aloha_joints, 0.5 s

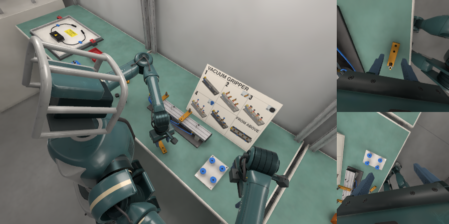R joints 119 71 -95 109 -74 107 -107, 386 -350 276, 0 0 -100, -55 -83 0, 110. L joints 92 17 -105 122 -96 77 14, 297 16 61, 0 1 -100, -100 2 0, 48. Torso joints 419. Base. Camera 97 -398 923, 30 53 -80, 87 -49 0
[1.608, 0.297, -1.832, 2.121, -1.673, 1.349, 0.244, 0.44, 2.071, 1.246, -1.664, 1.901, -1.293, 1.874, -1.866, 1.00, 0.419, 0.000, 0.000, 0.000]

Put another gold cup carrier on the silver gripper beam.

[1.565, 0.293, -1.868, 2.103, -1.729, 1.317, 0.236, 0.44, 2.071, 1.246, -1.664, 1.902, -1.292, 1.874, -1.865, 1.00, 0.419, 0.000, 0.000, 0.000]
